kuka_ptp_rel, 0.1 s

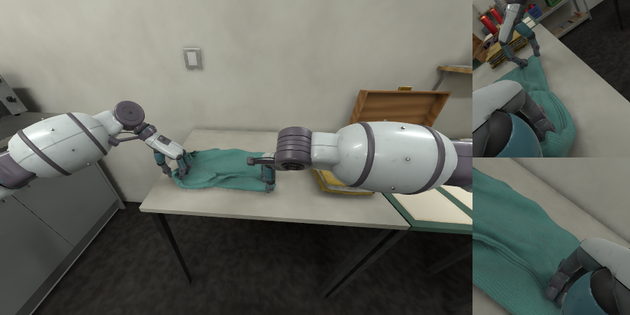R joints 125 47 -94 124 51 -79 81, 698 -90 26, 0 0 -100, 100 2 0, 32, tips 21 32 153, 30 84 154, 6 84 154. L joints 103 58 -62 96 110 -79 -57, 722 264 36, 1 0 -100, 2 100 0, 20, tips 22 -36 153, 30 -76 155, 6 -77 154. Torso joints 277. Base. Head 3 35. Camera 266 5 443, 82 4 -57, 5 -100 0

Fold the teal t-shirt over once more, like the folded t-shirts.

R: GRIP(32.0)
L: PTP_REL {A1 -0.06, A2 0.09, A3 0.05, A4 -0.03, A5 0.04, A6 -0.04, A7 -0.12}
L: GRIP(12.6)
L: SET_thumb({thumb_x 0.1, thumb_y -1.0, thumb_z 0.0})
L: SET_index({index_x 0.0, index_y 1.5, index_z 0.0})
L: SET_middle({middle_x 0.0, middle_y 1.5, middle_z 0.0})
